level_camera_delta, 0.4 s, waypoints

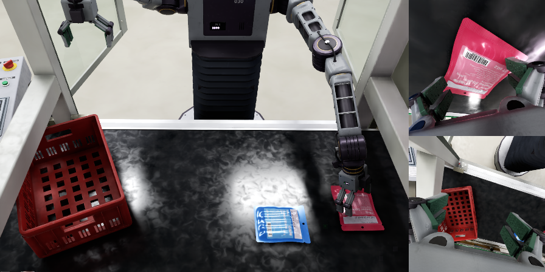R -347 627 954, 0 100 0, 100 0 -1, 112. L 502 1068 671, 24 94 -23, 70 -1 71, 112. Camera 1879, 0 74 67, 100 0 0

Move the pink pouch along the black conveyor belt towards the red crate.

R500500500500500500500 L499504500500500500500
